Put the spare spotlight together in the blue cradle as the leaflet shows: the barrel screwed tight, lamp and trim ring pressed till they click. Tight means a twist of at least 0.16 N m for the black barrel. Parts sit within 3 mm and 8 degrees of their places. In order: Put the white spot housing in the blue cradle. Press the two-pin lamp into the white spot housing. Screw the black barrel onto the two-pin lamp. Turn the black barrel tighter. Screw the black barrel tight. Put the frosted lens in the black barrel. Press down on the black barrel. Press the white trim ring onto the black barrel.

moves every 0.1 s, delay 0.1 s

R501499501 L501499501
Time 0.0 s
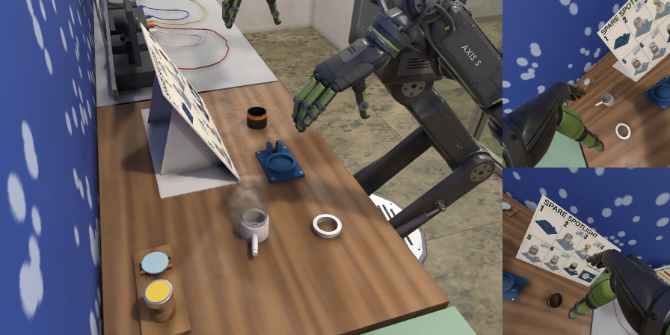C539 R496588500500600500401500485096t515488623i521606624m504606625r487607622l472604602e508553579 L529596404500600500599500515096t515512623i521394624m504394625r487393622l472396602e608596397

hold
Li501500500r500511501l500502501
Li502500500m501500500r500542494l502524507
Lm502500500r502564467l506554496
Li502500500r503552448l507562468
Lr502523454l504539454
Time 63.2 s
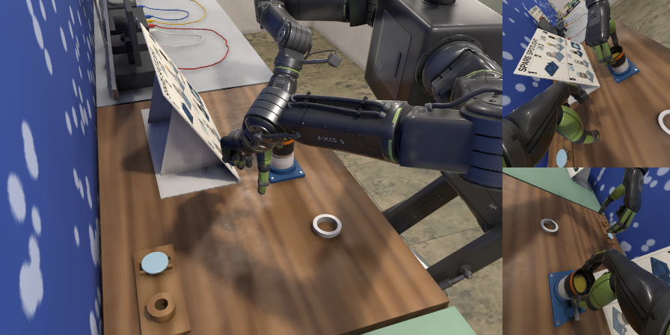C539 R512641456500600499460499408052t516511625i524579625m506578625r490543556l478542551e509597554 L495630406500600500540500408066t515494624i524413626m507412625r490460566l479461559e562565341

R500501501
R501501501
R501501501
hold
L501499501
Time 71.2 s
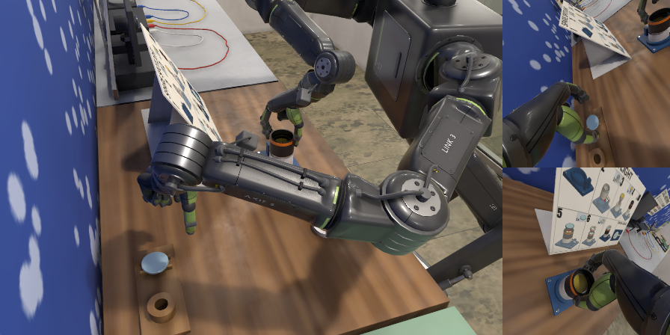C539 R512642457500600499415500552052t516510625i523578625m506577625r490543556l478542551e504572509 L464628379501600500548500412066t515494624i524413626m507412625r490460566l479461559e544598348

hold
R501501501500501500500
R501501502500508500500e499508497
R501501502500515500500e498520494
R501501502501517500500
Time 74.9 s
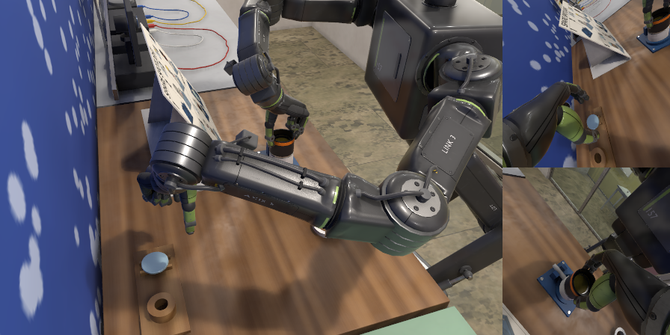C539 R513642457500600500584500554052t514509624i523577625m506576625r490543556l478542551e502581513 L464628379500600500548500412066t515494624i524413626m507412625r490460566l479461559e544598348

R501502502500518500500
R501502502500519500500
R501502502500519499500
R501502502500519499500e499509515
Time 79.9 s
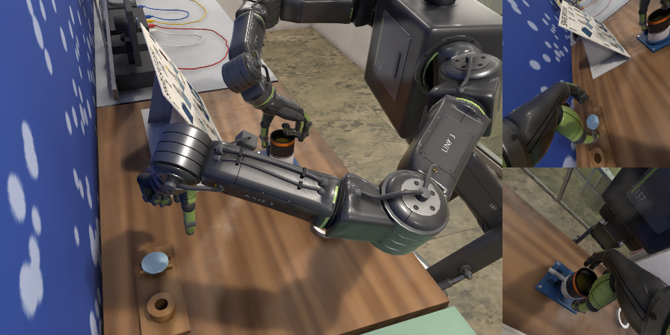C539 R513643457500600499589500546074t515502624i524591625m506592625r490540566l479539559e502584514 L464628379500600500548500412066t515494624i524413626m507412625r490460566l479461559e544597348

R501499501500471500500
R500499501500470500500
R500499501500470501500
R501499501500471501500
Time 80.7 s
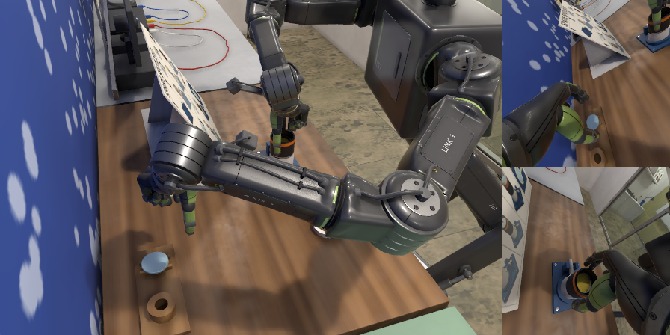C539 R513644457500600499514501599074t515502624i524591625m506592625r490540566l479539559e504581503 L464628379500600500548500412066t515494624i524413626m507412625r490460566l479461559e544597348

R501498501500470500500
R501499501500471500500
R501500501500471501500
R501499501500471501500
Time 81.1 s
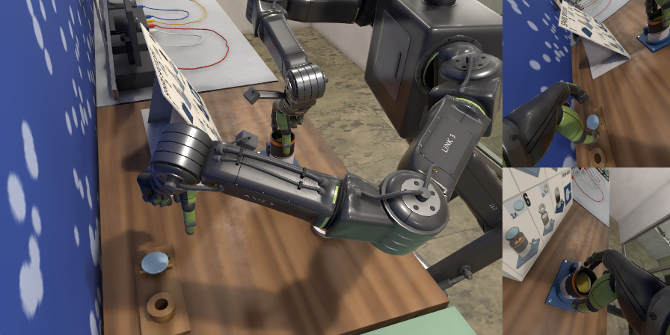C539 R513643457500600500469500595074t515502624i524591625m506592625r490540566l479539559e504578502 L464628379500600500548500412066t515494624i524413626m507412625r490460566l479461559e544597348

R501499501500471500500e499497505
R501499501500471500500e498506506
R501499501500471500500
R501499502500471500500
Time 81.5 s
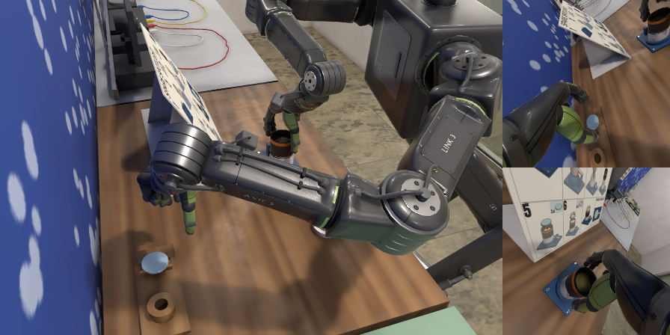C539 R513643457500600500435500576074t515502624i524591625m506592625r490540566l479539559e504578505 L464628379500600500548500412066t515494624i524413626m507412625r490460566l479461559e544597348

R501499502500471500500e498499512
R501499501500471501500e499489513
R501499501499471500500e502479512
R501499501500470500500
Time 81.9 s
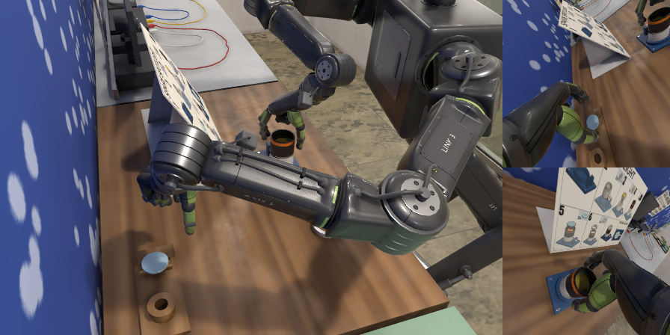C539 R513643457500600500409500541074t515502624i524591625m506592625r490540566l479539559e503572511 L464628379501600500548500412066t515494624i524413626m507412625r490460566l479461559e544598348

R501499501500470500500
R501499501500471500500
R501498501499471500500e499499528
R501499501499471500500
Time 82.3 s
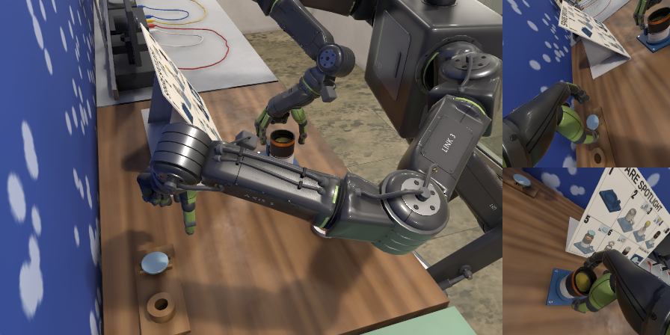C539 R513643457500600500400500491074t515502624i524591625m506592625r490540566l479539559e503569521 L464628379500600500548500412066t515494624i524413626m507412625r490460566l479461559e544598348

R501499501500471500500
R501498501500471500500
R501499501499471500500
R501499502499470500500
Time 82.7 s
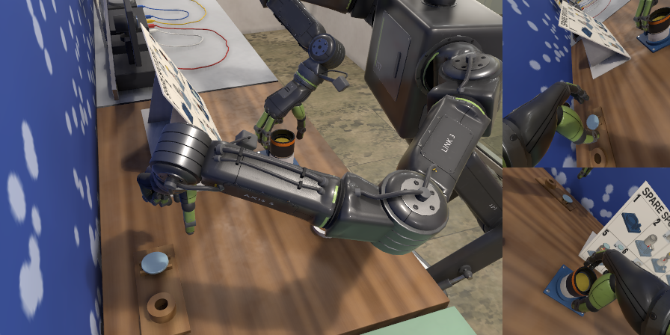C539 R513643457500600500411500454074t515502624i524591625m506592625r490540566l479539559e504568534 L464628379500600500548500412066t515494624i524413626m507412625r490460566l479461559e544598348

R501499502500470500500
R501499501500471500500
R500499500499471500500
R500499501499471500500
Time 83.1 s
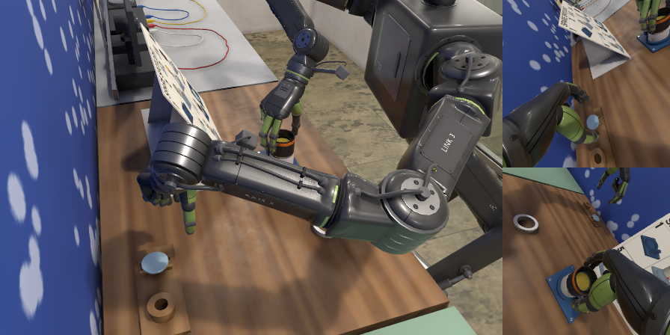C539 R513643457500600500444500417074t515502624i524591625m506592625r490540566l479539559e508567545 L464628379500600500548500412066t515494624i524413626m507412625r490460566l479461559e544598348

R500499501500476500500e507488509
R500498500500483500500
R501498500499490500500
hold
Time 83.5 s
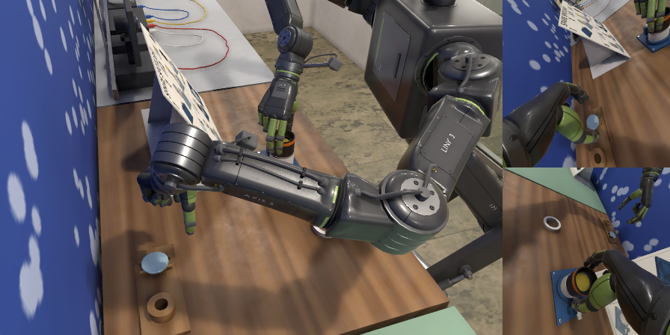C539 R513643456500600500464500407074t515502624i524591625m506592625r490540566l479539559e510563548 L464628379500600500548500412066t515494624i524413626m507412625r490460566l479461559e544598348

R501500501500500500500
hold
Rt500512500i500488500m500488500
hold
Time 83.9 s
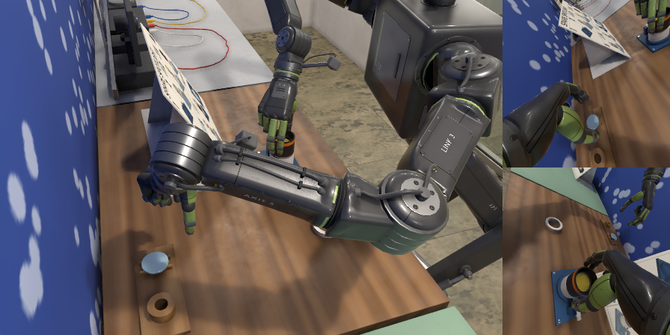C539 R513643456500600500464500407070t515504625i524589626m506590625r490540566l479539559e510563548 L464628379500600500548500412066t515494624i524413626m507412625r490460566l479461559e544598348

Rt500511500i500489500m500488500
Rt500508500i500495500
Rt500502500i500498500m500498500
Rt501510499i499495499m500495498r500500498l500500498
Rt501518498i499491499m500491498r500500497
Rt501520497i499490499m500491498l501500497
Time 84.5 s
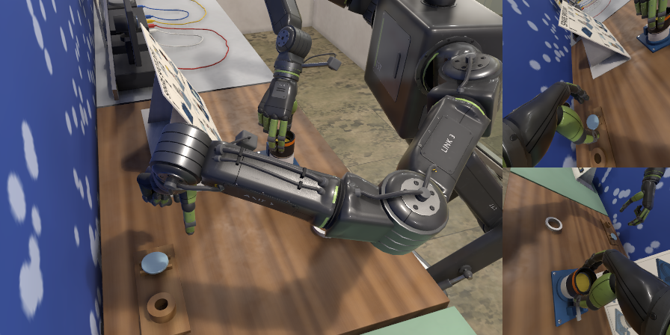C539 R513643456500600500464500407052t515513625i524580625m506580625r490540563l479539557e510563548 L464628379500600500548500412066t515494624i524413626m507412625r490460566l479461559e544598348

Rt501521497i499489499m500489498r500500497
Ri499488499r500500497l501501497
hold
Rr500500497l500500498
Rl500500498
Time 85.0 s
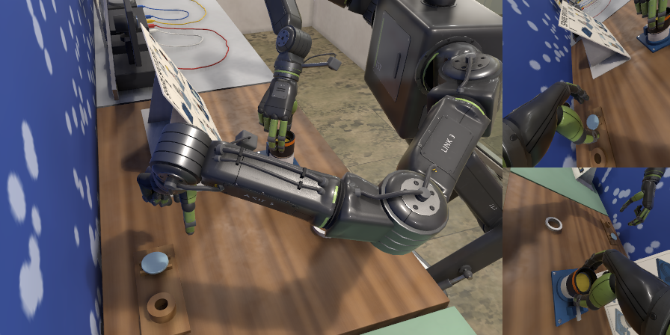C539 R513643456500600500464500407051t515513625i524579626m506580625r490540560l479540554e510563548 L464628379500600500548500412066t515494624i524413626m507412625r490460566l479461559e544598348

R500499501500504500500r500501497l500500498
R500499501500512500500
R501499502500517500500l500501498
R501499502500519500500
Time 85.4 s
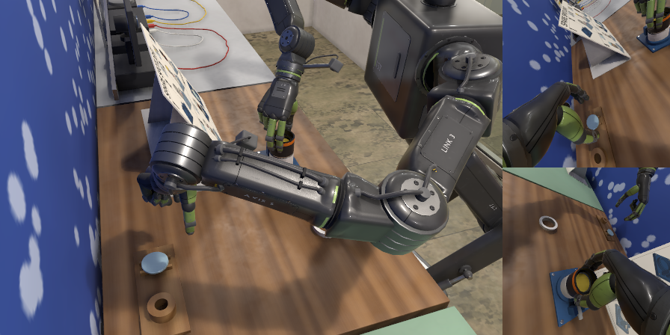C539 R512643457500600500447500415051t515513625i524579626m506580625r491541557l479540552e509565547 L464628379500600500548500412066t515494624i524413626m507412625r490460566l479461559e544598348

R501499501500519500500r499501499
R501499501500519500500
R502499501500519501500
R501499501500519500500r500502499l500501499
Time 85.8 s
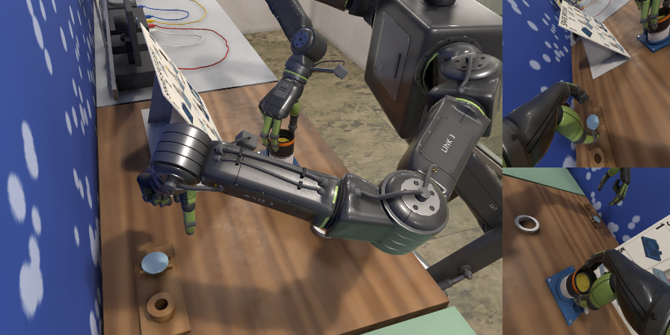C539 R513643456500600499425500434051t515513625i524579626m506580625r490542557l478541551e506568542 L464628379500600500548500412066t515494624i524413626m507412625r490460566l479461559e544598348

R501499501500519500500e495500481
R501499501501519500500
R501500501501518500500
R500500501500518500500
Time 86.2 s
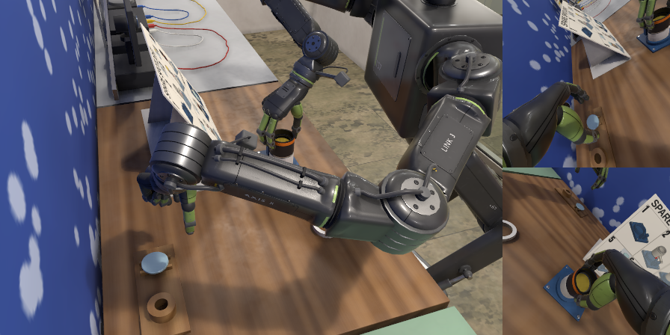C539 R513643456500600500411500454051t515513625i524579626m506580625r490543556l478542550e504569534 L464628379500600500548500412066t515494624i524413626m507412625r490460566l479461559e544598348

R500499501500519500500
R501499501500519500500
R501499501500519500500
R501499501501519500500
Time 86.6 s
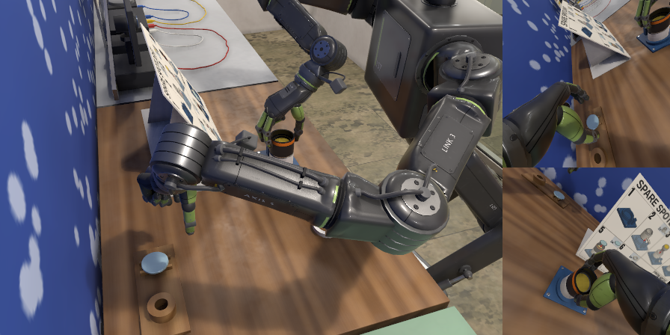C539 R512643456500600499402500481051t515513625i524579626m506580625r490543556l478542550e503570526 L464628379500600500548500412066t515494624i524413626m507412625r490460566l479461559e544598348

R501499501501519500500
R501499502500519500500
R501499502500518500500
R501499501500518500500
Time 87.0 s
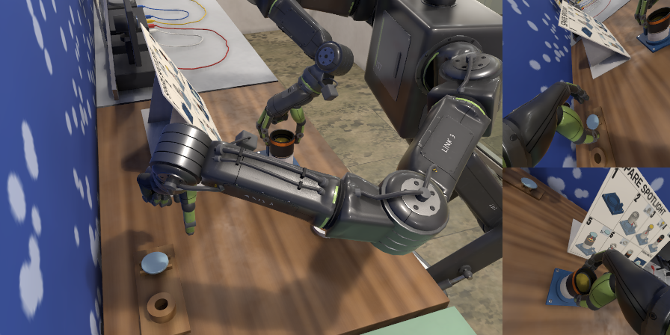C539 R513643457500600500401500513051t515513625i524579626m506580625r490543556l478542550e503572518 L464628379500600500548500412066t515494624i524413626m507412625r490460566l479461559e544598348

R501500501500519500500
R501500501500519500500e503494482
R501499501501519500500e505488480
R501499501501519500500
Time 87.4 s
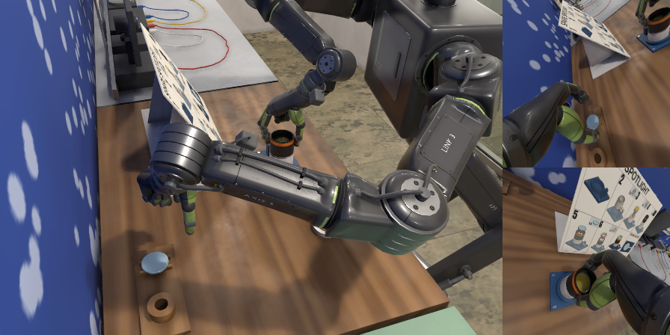C539 R513643456500600500407500537051t515513625i524579626m506580625r490543556l478542550e504570511 L464628379500600500548500412066t515494624i524413626m507412625r490460566l479461559e544598348

R501500501500519500500t503521497e498518491
R501500502500518500500e496529495
R501500502500518500500
R502500501500519500500
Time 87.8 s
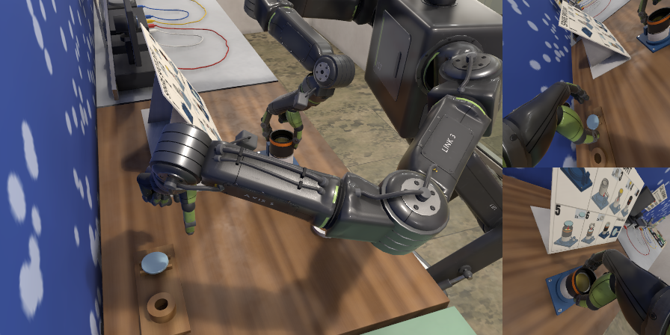C539 R513643457500600500424500565051t516513625i524579626m506579625r490543556l478542550e503578508 L464628379500600500548500412066t515494624i524413626m507412625r490460566l479461559e544597348

R502500501500519500500
R501500501500519500500
R501500501500519500500
R501500501500518500500t500521497e502500492
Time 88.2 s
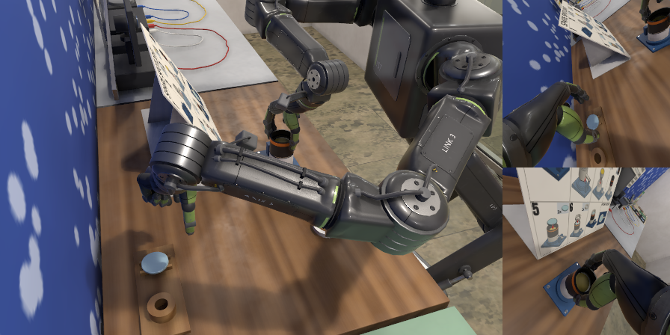C539 R513643456500600500442500582051t516513625i524579626m506579625r490543556l478542550e503581505 L464628379500600500548500412066t515494624i524413626m507412625r490460566l479461559e544597348

R501500501500518500500
R501500501500519500500e501499496
R501500501500519500500
R501500501500519500500e501500496
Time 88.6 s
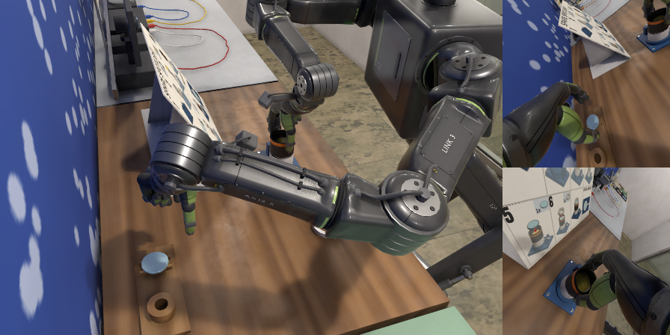C539 R513644456500600500471500596051t516513625i524579626m506579625r490543556l478542550e504581502 L464628379500600500548500412066t515494624i524413626m507412625r490460566l479461559e544598348

R501500501500519500500
R500500501500519500500
R500500501499518500500
R500500502499518500500
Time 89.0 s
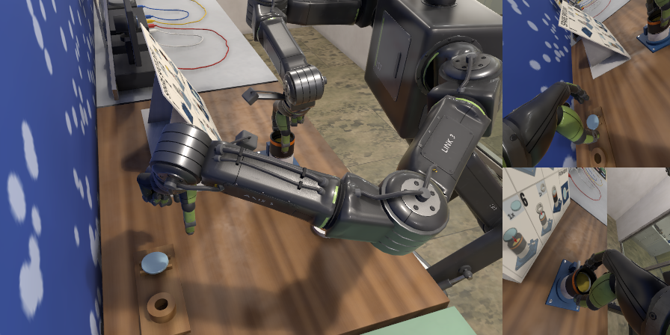C539 R513644456500600500495500600051t515513625i524579626m506579625r490543556l478542550e504582502 L464628379500600500548500412066t515494624i524413626m507412625r490460566l479461559e544598348

R501500502500519500500
R501500501500519500500
R501500501500519500500
R501500501500519500500
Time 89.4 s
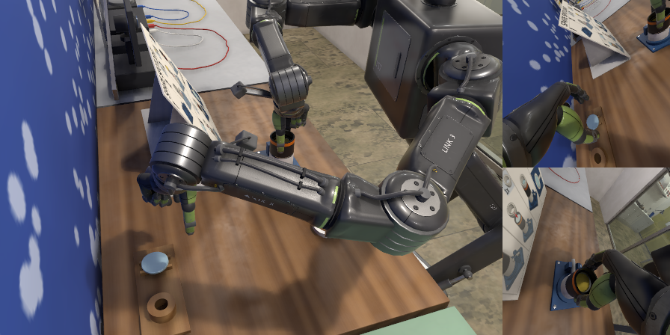C539 R513644456500600500527500596051t515513625i524579626m506579625r490543556l478542550e504584503 L464628379500600500548500412066t515494624i524413626m507412625r490460566l479461559e544598348

R501500501500515500500
hold
hold
R501500501500508500500
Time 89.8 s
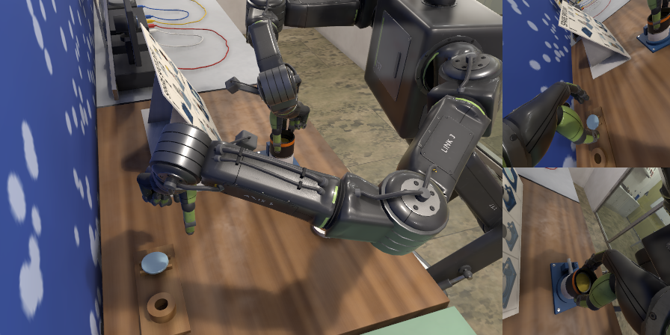C539 R513644456500600500538500593051t515513625i524579626m506579625r490543556l478542550e503584504 L464628379500600500548500412066t515494624i524413626m507412625r490460566l479461559e544598348

R501500502500516500500
R501501502499518500500
R501501502500518500500
R501500501500519500500
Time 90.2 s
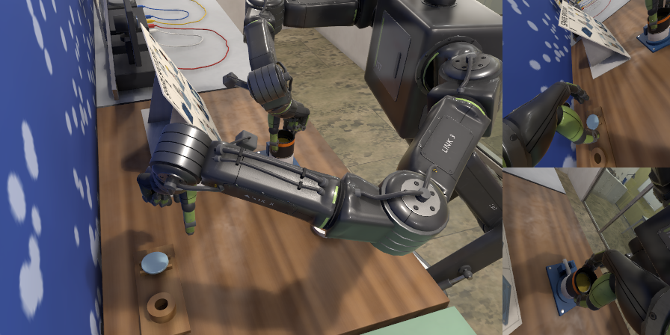C539 R513644456500600500559500581051t515512625i524579626m506579625r490543556l478542550e503586507 L464628379500600500548500412066t515494624i524413626m507412625r490460566l479461559e544598348

R501500501500519500500e499500507 Le499501501
R501501502500519500500e499492506
R501500502500519500500
R501500501500519500500e499496511
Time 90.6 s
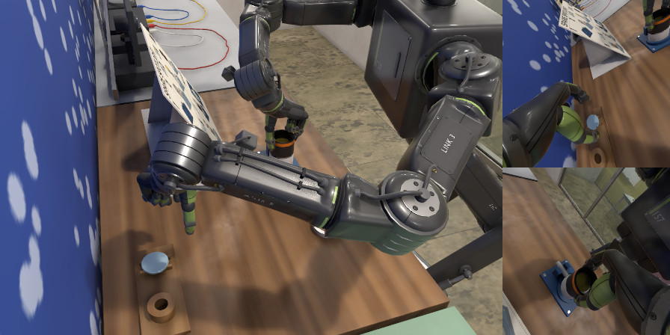C539 R513644456500600500581500558051t514512625i524579626m506579625r490543556l478542550e502584510 L464628379500600500548500412066t515494624i524413626m507412625r490460566l479461559e544598348

R501500501499519500500
R501500501500519500500
R501500501500519500500
R501501501500518500500t503521496i499490498
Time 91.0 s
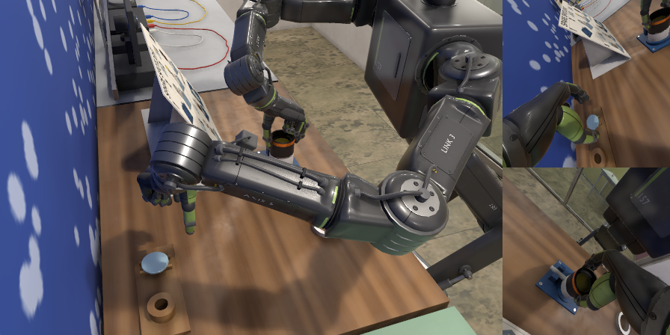C539 R513644456500600500593500536051t514513625i524579626m506579625r490543556l478542550e502583515 L464628379500600500548500412066t515494624i524413626m507412625r490460566l479461559e544598348

R501501502499518500500
R502500502499519500500e499506516
R501500501500519500500
R501500501500519500500
